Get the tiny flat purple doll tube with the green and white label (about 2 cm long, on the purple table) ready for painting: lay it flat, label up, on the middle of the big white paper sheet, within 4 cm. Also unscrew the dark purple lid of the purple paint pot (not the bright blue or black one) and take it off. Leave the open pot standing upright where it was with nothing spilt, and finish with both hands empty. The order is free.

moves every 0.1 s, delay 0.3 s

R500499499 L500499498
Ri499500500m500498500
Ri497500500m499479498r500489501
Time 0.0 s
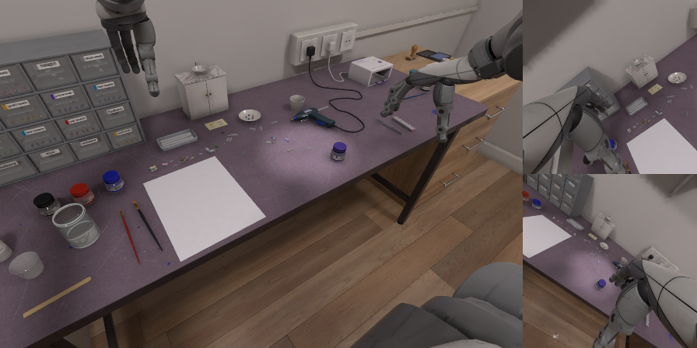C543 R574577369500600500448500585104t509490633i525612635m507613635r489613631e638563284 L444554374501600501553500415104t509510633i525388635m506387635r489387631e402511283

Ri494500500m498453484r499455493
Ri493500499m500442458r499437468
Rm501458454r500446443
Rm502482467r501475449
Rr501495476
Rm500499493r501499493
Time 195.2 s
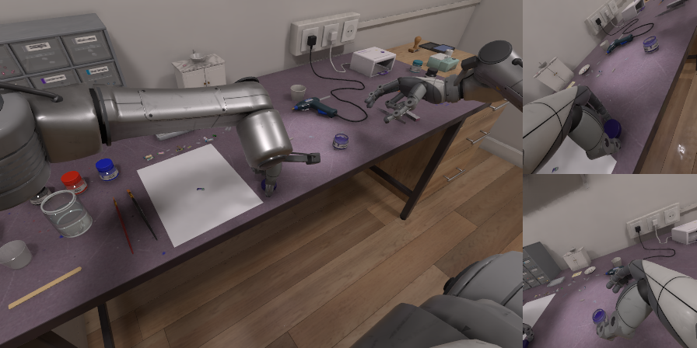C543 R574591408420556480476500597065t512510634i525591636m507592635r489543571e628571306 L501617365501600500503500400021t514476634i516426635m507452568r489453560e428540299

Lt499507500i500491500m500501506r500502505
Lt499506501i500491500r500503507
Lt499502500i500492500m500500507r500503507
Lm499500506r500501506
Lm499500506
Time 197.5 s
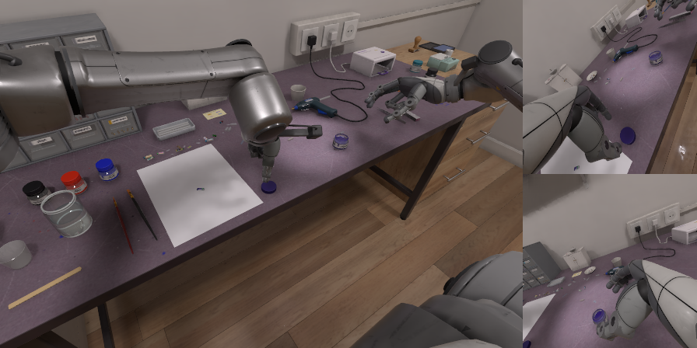C543 R574591408420556480476500597065t512510634i525591636m507592635r489543571e628571306 L500601364501600500503500400030t513481634i517418635m506453580r489457571e425531297

L482473485
L480474483500500500500
L478476481
L475477479
L472478478
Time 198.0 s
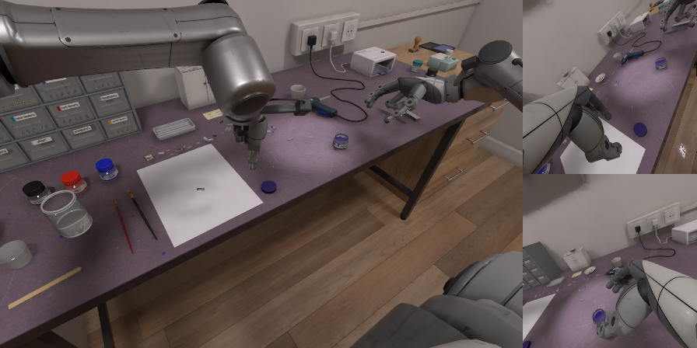C543 R574591408420556480476500597065t512510634i525591636m507592635r489543571e628571306 L492588358501600500503500400030t513481634i517418635m506453580r489457571e417522293

L470479476
L468480474
L466482472
L464484470
L462487468
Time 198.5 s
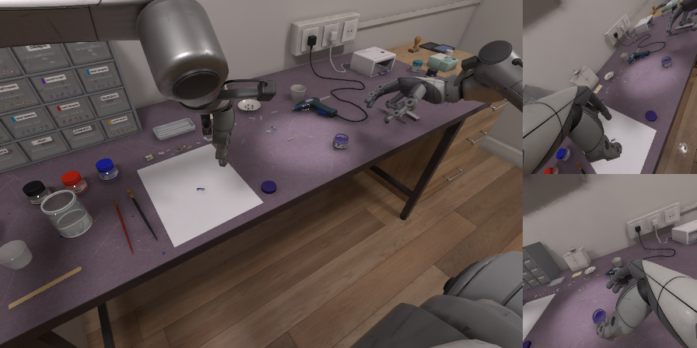C543 R574591408420556480476500597065t512510634i525591636m507592635r489543571e628571306 L479577348502600501503501400030t513481634i517418635m506453580r489457571e403514285

L459488466
L460491467
L464493470
L471496476
L478498481
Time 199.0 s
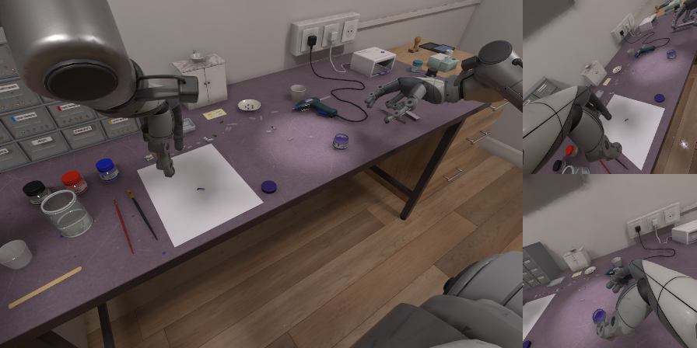C543 R574591408420556480476500597065t512510634i525591636m507592635r489543571e629571306 L460570332502600501503501400030t513481634i517418635m506453580r489457571e384509270

L486500487
hold
hold
hold
hold
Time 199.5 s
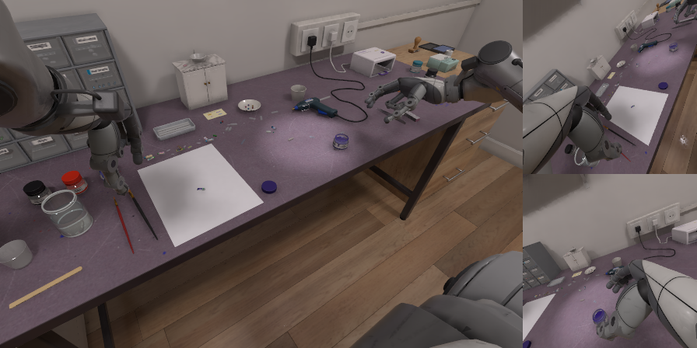C543 R574591408420556480476500597065t512510634i525591636m507592635r489543571e629571306 L448568323501600501503500400030t513481634i517418635m506453580r489457571e372510257

hold
hold
hold
hold
hold
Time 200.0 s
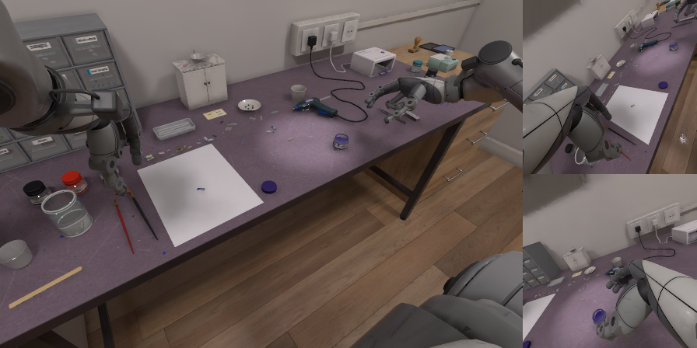C543 R574591408420556480476500597065t512510634i525591636m507592635r489543571e629571306 L448568323501600500503500400030t513481634i517418635m506453580r489457571e372510256

hold
hold
hold
hold
hold
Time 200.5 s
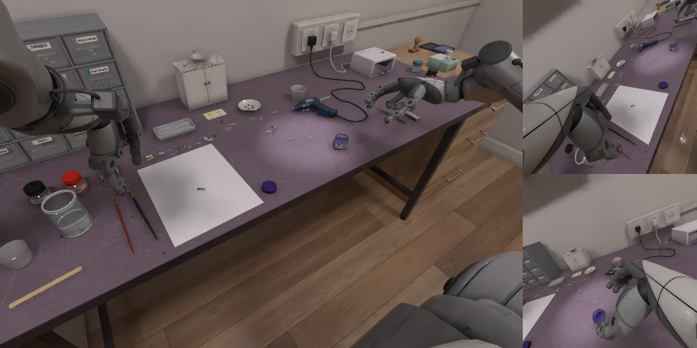C543 R574591408420556480476500597065t512510634i525591636m507592635r489543571e629571306 L448568323501600500503500400030t513481634i517418635m506453580r489457571e372510256

done
